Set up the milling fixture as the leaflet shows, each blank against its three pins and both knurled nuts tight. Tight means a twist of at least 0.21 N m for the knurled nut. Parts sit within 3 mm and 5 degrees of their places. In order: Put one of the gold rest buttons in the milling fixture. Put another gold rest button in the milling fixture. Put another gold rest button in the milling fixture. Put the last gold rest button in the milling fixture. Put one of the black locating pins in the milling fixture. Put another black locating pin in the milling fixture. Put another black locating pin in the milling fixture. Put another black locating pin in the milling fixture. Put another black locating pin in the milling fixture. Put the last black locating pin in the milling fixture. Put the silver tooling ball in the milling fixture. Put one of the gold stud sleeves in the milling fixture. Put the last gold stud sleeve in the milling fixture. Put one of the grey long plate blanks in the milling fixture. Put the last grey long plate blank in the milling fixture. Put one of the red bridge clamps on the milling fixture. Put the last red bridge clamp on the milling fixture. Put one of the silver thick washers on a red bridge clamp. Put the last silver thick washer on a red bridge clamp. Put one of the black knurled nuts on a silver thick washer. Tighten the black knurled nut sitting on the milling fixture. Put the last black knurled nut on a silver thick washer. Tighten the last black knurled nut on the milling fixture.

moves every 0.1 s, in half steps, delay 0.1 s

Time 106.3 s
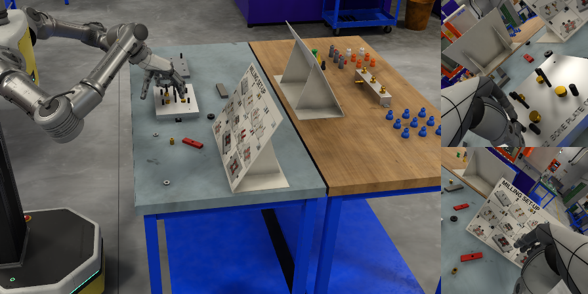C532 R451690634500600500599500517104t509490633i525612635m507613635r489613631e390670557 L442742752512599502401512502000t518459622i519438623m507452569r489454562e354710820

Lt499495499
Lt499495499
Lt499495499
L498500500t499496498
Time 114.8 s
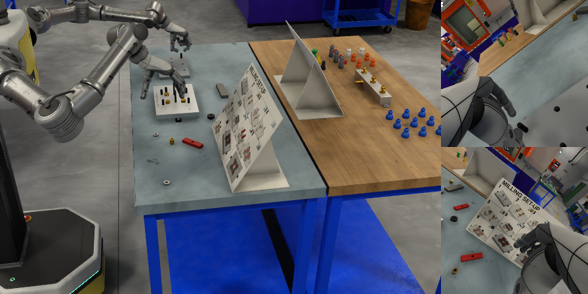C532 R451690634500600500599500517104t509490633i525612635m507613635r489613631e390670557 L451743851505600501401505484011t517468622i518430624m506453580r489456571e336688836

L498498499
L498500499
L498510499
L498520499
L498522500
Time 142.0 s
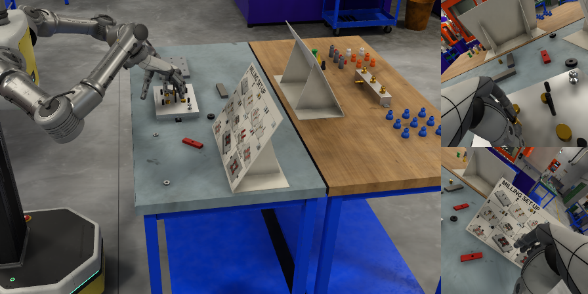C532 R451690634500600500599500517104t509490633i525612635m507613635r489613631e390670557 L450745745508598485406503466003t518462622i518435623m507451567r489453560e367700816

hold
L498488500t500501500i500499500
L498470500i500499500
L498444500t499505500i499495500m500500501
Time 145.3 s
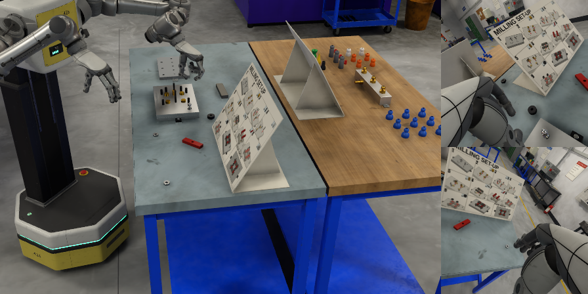C532 R400690636500600500587500450104t509490633i525612635m507613635r489613631e302670616 L470720723497598482406503535013t516470622i518428624m507453580r489457571e456685828

B500510490
hold
L496498499
hold
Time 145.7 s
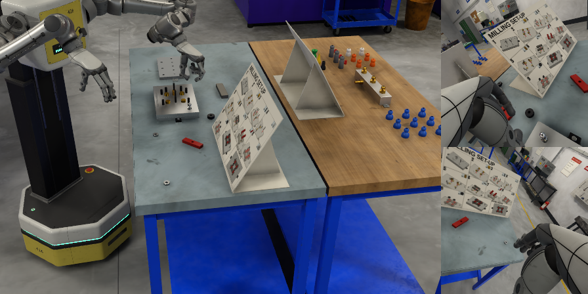C532 R398690637500600500585500448104t509490633i525612635m507613635r489613631e301670619 L470720721496598483407503537013t516470622i518428624m507453580r489457571e458685828

hold
hold
L537504534500502500500t500501500
L575512564500506500500
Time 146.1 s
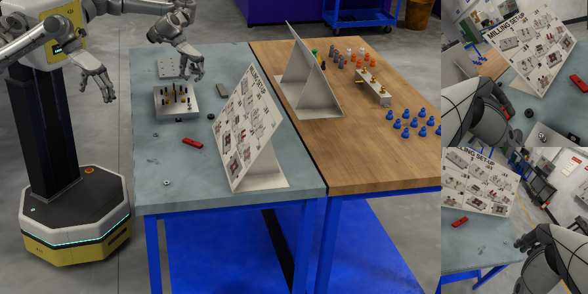C532 R398690636500600500585500448104t509490633i525612635m507613635r489613631e301670619 L471720721496598483407503537013t516470622i518428624m507453580r489457571e457685831

L601518584500510500500
L607520591498514500500e478480588
L610522595498518500500
L609522593500522498500
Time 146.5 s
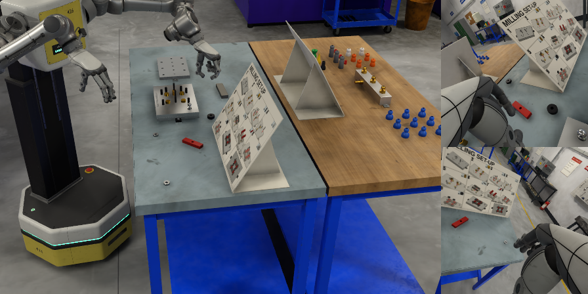C532 R398690636500600500585500448104t509490633i525612635m507613635r489613631e301670619 L492724738494598483411502545014t516471622i518428624m507453580r489457571e453681849

L609526591500522498500
L609528591498520499500
L609534591498520499500
L604538588500518498500
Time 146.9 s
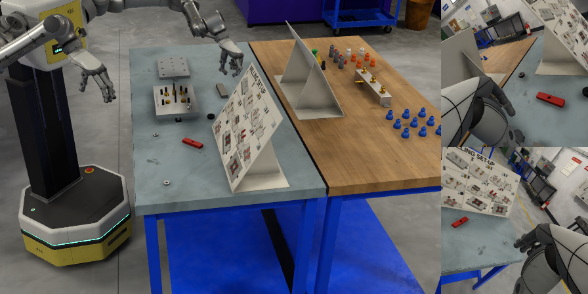C532 R398690636500600500585500448104t509490633i525612635m507613635r489613631e301670618 L515730757492598484419503559014t516471622i518428624m507453580r489457571e450678856

L588544573500512498500
L567548556500506498500
L539548534
L514544515e508516482
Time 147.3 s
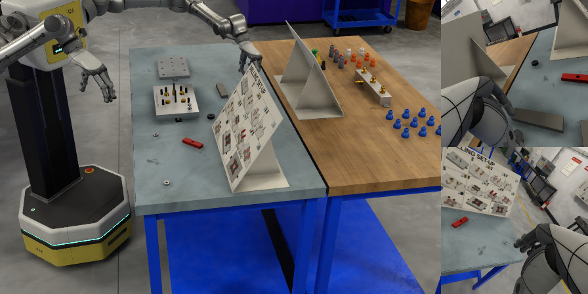C532 R398690636500600500585500448104t509490633i525612635m507613635r489613631e301670618 L532740771490598484424503565014t516471622i518428624m507453580r489457571e451682853

L501526504e507512486
hold
hold
L498496499500500500500
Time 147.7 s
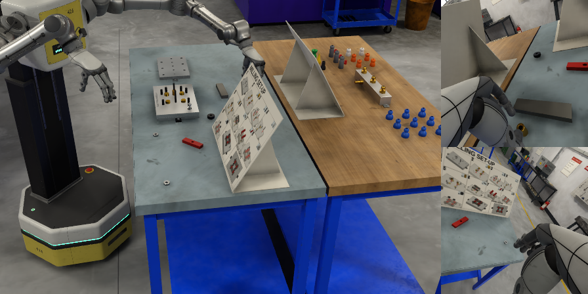C532 R398690636500600500585500448104t509490633i525612635m507613635r489613631e301670619 L533745772491598485424503565014t516471622i518428624m507453580r489457571e451683853

hold
hold
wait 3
L496498499
hold
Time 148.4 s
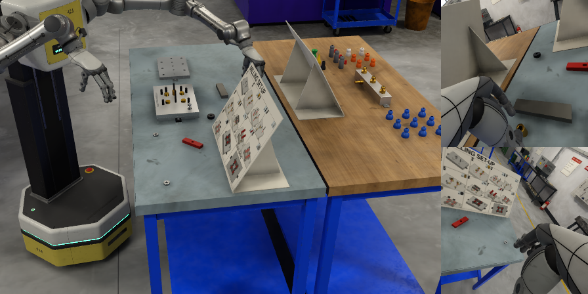C532 R398690636500600500585500448104t509490633i525612635m507613635r489613631e301670619 L533745772491598485424503565014t516471622i518428624m507453580r489457571e451683853

hold
hold
L498506500
L498518499
L498526499
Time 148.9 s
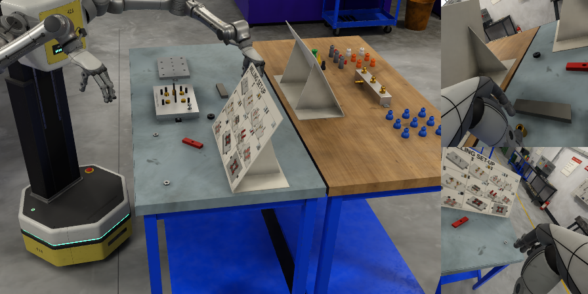C532 R398690636500600500585500448104t509490633i525612635m507613635r489613631e301670619 L533746771491598485424503565014t516471622i518428624m507453580r489457571e451684852

L498526500
L498522500
L496516501
hold
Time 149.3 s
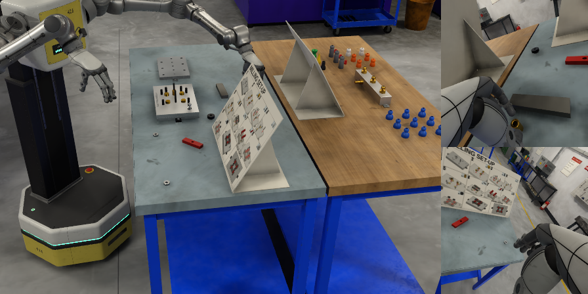C532 R398690636500600500585500448104t509490633i525612635m507613635r489613631e301670619 L533752771490598485424503565014t516471622i518428624m507453580r489457571e451687851

L498500500
hold
hold
Lt500499500i500502500
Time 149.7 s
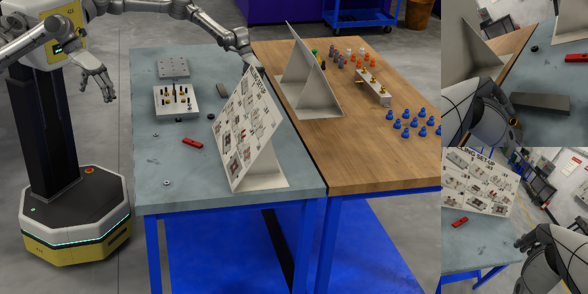C532 R398690636500600500585500448104t509490633i525612635m507613635r489613631e301670619 L533752771491598485424503565013t516471622i518428624m507453580r489457571e451687851

Lt501495500i501505500
hold
L496498501t501495500i501505500
Lt501495500i500505500
Lt501495500i500505500
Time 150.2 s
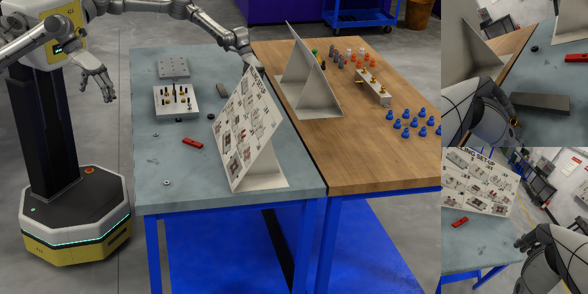C532 R398690636500600500585500448104t509490633i525612635m507613635r489613631e301670619 L533752771491598485424503565004t517465622i519434624m507453580r489457571e451687851

Lt500499500i500502500
Lt500498499i501503498m500500499r500500499
Lt500494498i501506497m500500497r500500497
Lt501491497i502509496m500500496
Lt500492497i501508496r500500497
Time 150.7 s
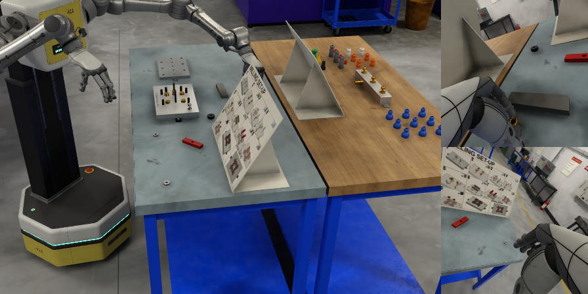C532 R398690636500600500585500448104t509490633i525612635m507613635r489613631e301670619 L533752771491598485424503565002t517463622i519436623m507453578r489457569e451687851

Lt500491497i501508496m500500497r500500497
L498494500t501491497m500500497r500500497
L498486500t500491498m500500497r500499497
L498476500t500491498m500500497r500499497
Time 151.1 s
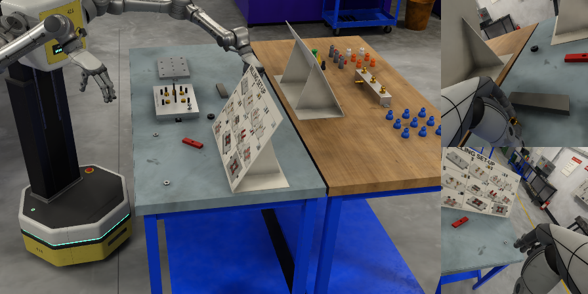C532 R398690636500600500585500448104t509490633i525612635m507613635r489613631e301670619 L533752771491598485424503565002t518463622i519437623m507453574r489457566e451686851

L493464498t500492498m500500497r500499497
L486454493t500491497m500500497r500499497
L465442484500506500500
L441434471500514500500t500491497m500499498r500499498
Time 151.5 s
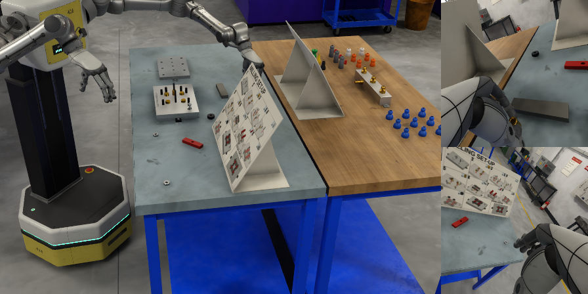C532 R398690636500600500585500448104t509490633i525612635m507613635r489613631e301670619 L531744770491598485424503565002t517463622i519436623m507453570r489455562e451682854

L415434455500522500500t500492497m500499498r500499499e496464517
L394442444500528500500t500492497m500499498r500498499e496466516
L382456438500534502500t500492497i501508497m500499499
L379466435500538502500t500492497
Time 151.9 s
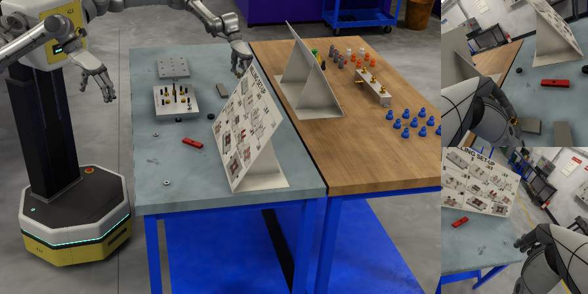C532 R398690636500600500585500448104t509490633i525612635m507613635r489613631e301670619 L512732760490599487436504577002t518463622i519436623m507452568r489453560e449675858

L379474433500540502500t500492497
L377480433500540502500t500492497
L374486432499540502500t500492497
L374488432499538502500t500492497e515504468
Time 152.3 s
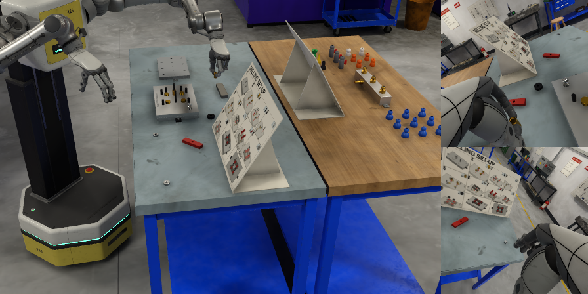C532 R398690636500600500585500448104t509490633i525612635m507613635r489613631e301670619 L487727747487599491460503591002t518462622i519436624m507451568r489453560e450675856

L377492433500534502500t500492497
L381496436500528502500t500492497
L398502447500520502500t500492497
L422504459499510502500t500492497
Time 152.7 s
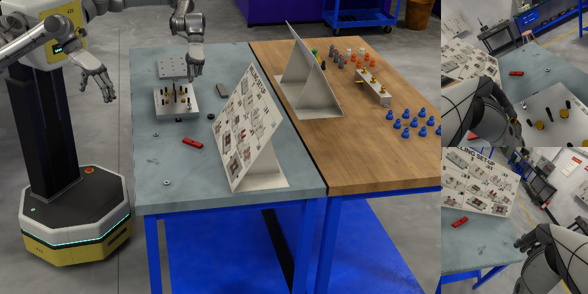C532 R398690636500600500585500448104t509490633i525612635m507613635r489613631e301670619 L463726733485599494481503598002t518462622i519436624m507451568r489453560e454677848

L449514475499504502500t500492498
L470520489t500492498
L487514497t500492497
Lt500492497
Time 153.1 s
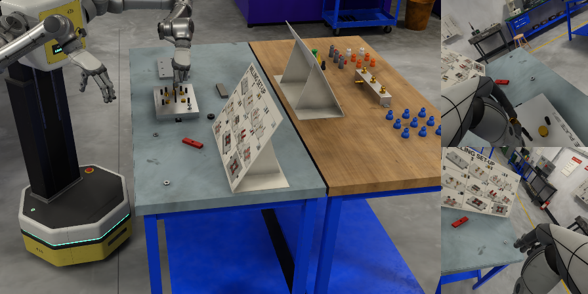C532 R398690636500600500585500448104t509490633i525612635m507613635r489613631e301670619 L453729728484599495484503599002t518463622i519436624m507451568r489453560e454681845

Lt500492497
Lt500492497
Lt500492497
Lt500492497
L499500502t500492498
Lt500492498i502509496
Lt500492498
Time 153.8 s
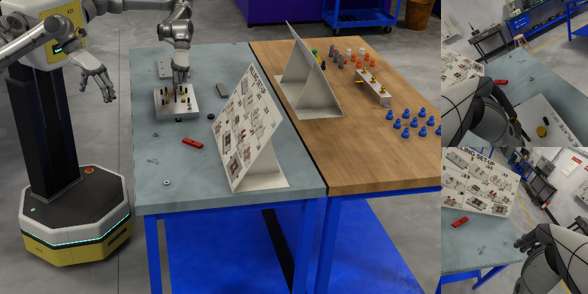C532 R398690636500600500585500448104t509490633i525612635m507613635r489613631e301670618 L453730728483598494484503599002t518462622i519436624m507451568r489453560e454681845

L499498502t500492497
Lt500492497
Lt500492497
L499500502t500492497
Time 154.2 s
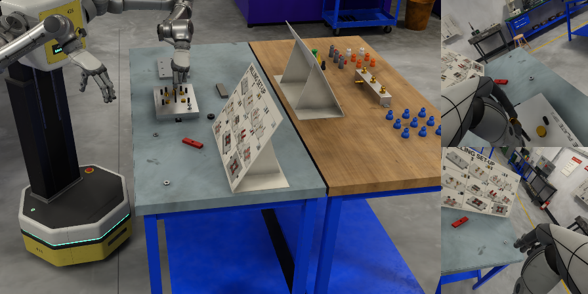C532 R398690636500600500585500448104t509490633i525612635m507613635r489613631e301670618 L453730728483598494484503599002t518463622i519436624m507451568r489453560e454681845

L499506502t500492497
L499508502t500492497
L496508501t500492497
L498508500t500492497
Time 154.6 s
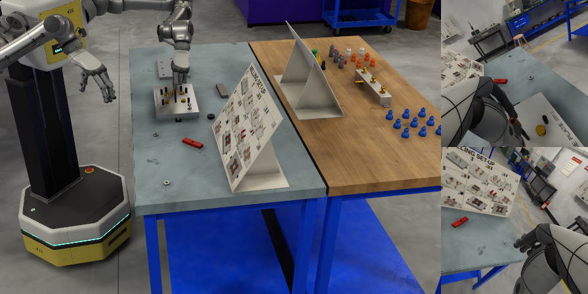C532 R398690636500600500585500448104t509490633i525612635m507613635r489613631e301670619 L453731729483598494484503599002t518463622i519436624m507451568r489453560e454682845

L499510502t500492498
L499508502t500492498
Lt500492497
Lt500492497
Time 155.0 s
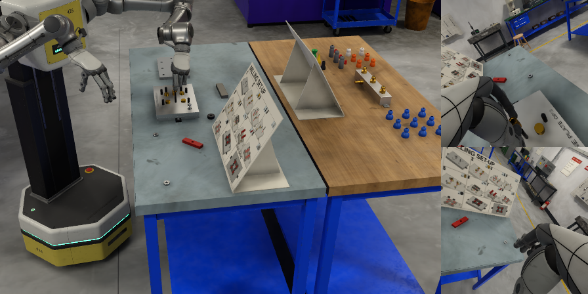C532 R398690636500600500585500448104t509490633i525612635m507613635r489613631e301670619 L453733728483598494484503599002t518463622i519436624m507451568r489453560e454684845

Lt500492497
Lt500492497
L499504502500494500500t500492497
L499514502500484500500t500492497
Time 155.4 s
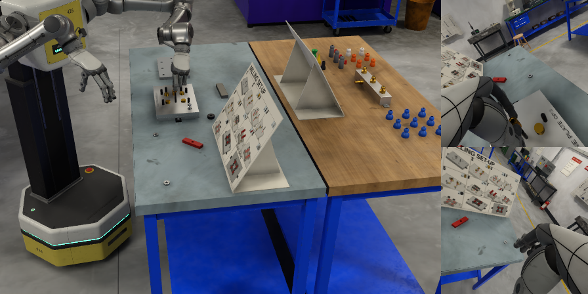C532 R398690636500600500585500448104t509490633i525612635m507613635r489613631e301670619 L453733728483598494483503599002t518463622i519436624m507451568r489453560e454684845

L499522502500476500500t500492498
L499522502500470500500t500492498
L499518502500466498500t500492498
L499512502500462498500t500492497
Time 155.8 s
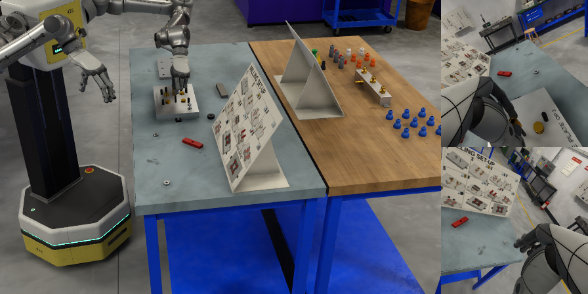C532 R398690636500600500585500448104t509490633i525612635m507613635r489613631e301670618 L453738729484598492465502594002t518463622i519436624m507451568r489453560e452691846

L499512502500462500500t500492497
L499516502500464500500t500492497
L499522502500472498500t500492498e493534489
L499526502500480498500t500492498
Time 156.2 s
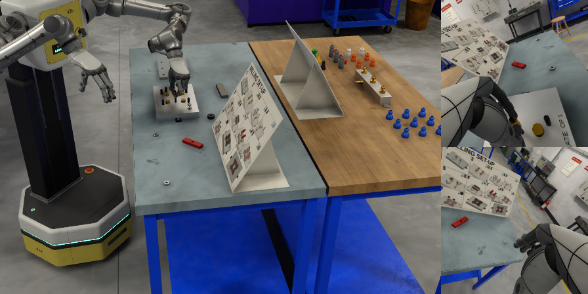C532 R398690636500600500585500448104t509490633i525612635m507613635r489613631e301670619 L453741728487598488442503581002t518463622i519436623m507451568r489453560e450699845

L499524502500490500500t500492497
L499516502t500491497
L499508502t500491497
Lt500492497
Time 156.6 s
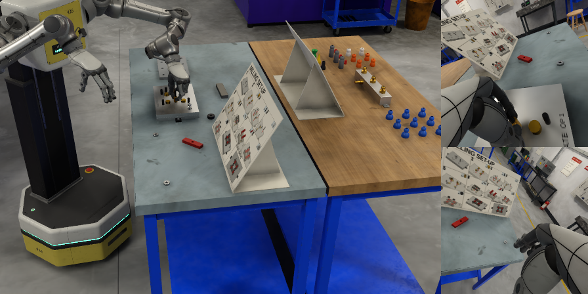C532 R398690636500600500585500448104t509490633i525612635m507613635r489613631e301670619 L453745728488598487437503577002t518463622i519437623m507451568r489453560e449702844

Lt500492497
Lt500492497
Lt500492498
Lt500496499i500504498
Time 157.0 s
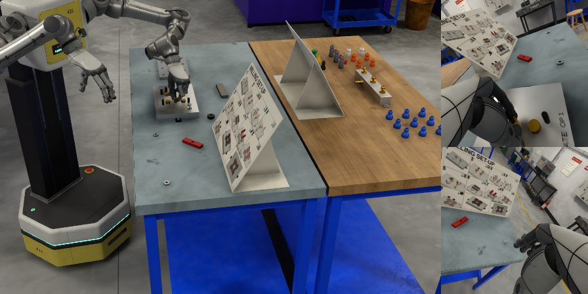C532 R398690636500600500585500448104t509490633i525612635m507613635r489613631e301670619 L453746728488598487437503577002t518463622i519437623m507451568r489453560e449702844

Lt500500499i500501500
L500496502t500501500i500499500
hold
L499486502t500501500i500499500
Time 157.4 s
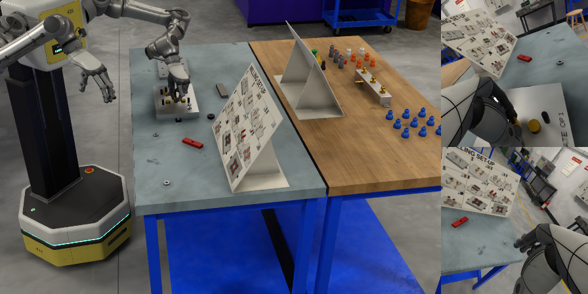C532 R398690636500600500585500448104t509490633i525612635m507613635r489613631e301670619 L453745728488598487437503578005t517464622i519435624m507451568r489453560e449702844

L499470502i500499500
L500446502t499505500i499495500m500500501
L505422503t499505500i499494499m500501505r500502505
L530418513502502500500m500502508
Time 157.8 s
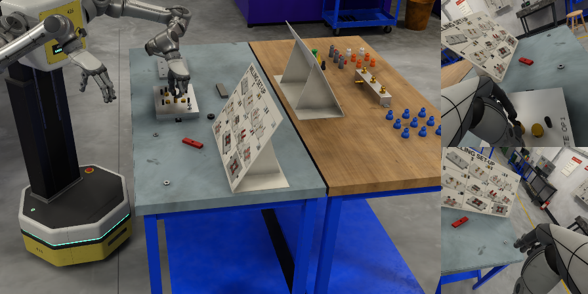C532 R398690636500600500585500448104t509490633i525612635m507613635r489613631e301670619 L453738729488598487437503577009t517467622i519432624m507451569r489453560e451696844

L573432529503510497500m500502508r500501506
L607452544503518495500m500500506r500501506
L622468551502524493500m500500504r500501505
L626480552504528491500r500501504
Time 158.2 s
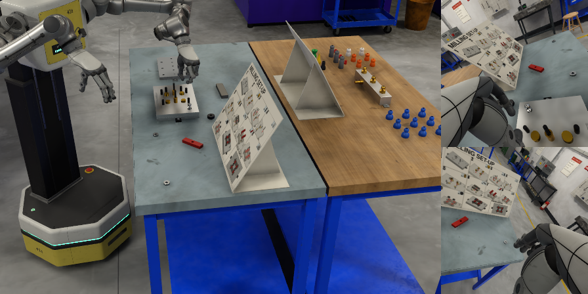C532 R398690636500600500585500448104t509490633i525612635m507613635r489613631e301670619 L470725735490599490444503583013t516470622i518428623m507453578r489455568e452682851

L626486552504532491500i500500501r500501502
L623492550503534489500
L623498550503534489500m499500501
L623504550503530489500
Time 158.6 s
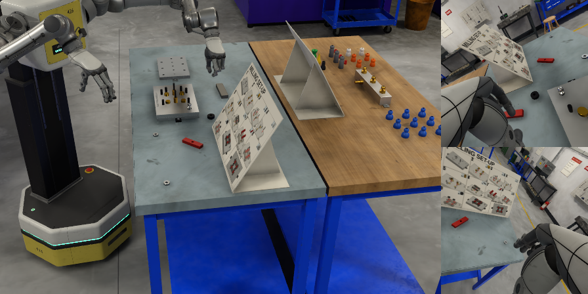C532 R398690636500600500585500448104t509490633i525612635m507613635r489613631e301670619 L497723746494600495465503594013t516470622i518428624m507453579r489457571e453675851

L623510550503528489500
L610522545502522491500
L590534538501514494500
L560532526501506496500
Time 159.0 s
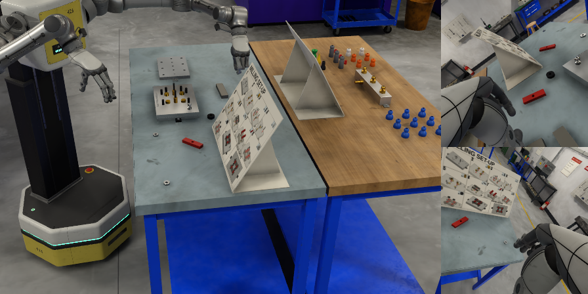C532 R398690636500600500585500448104t509490633i525612635m507613635r489613631e301670619 L522727755499600496483504598013t516470622i518428624m506453580r489457571e456679840

L526518512
L503502503
hold
hold
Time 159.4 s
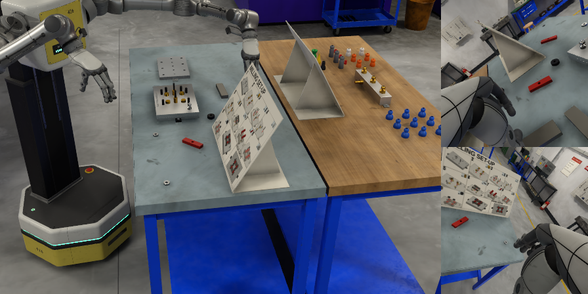C532 R398690636500600500585500448104t509490633i525612635m507613635r489613631e301670619 L528730758500600496485504599013t516470622i518428624m506453580r489457571e457680838

hold
hold
L498500499
hold
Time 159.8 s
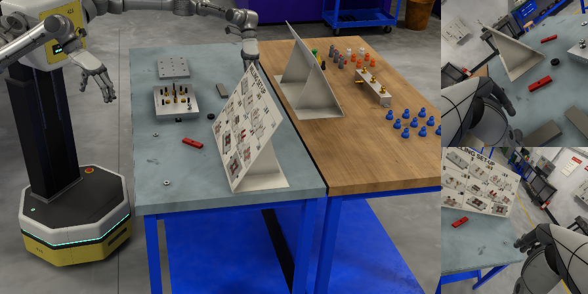C532 R398690636500600500585500448104t509490633i525612635m507613635r489613631e301670619 L528730757500600496485504599013t516470622i518428624m506453580r489457571e457680838

hold
hold
Lt500501501i499499501
Lt498507507i500490508m500499510
Lt495521512i500476512m499485537
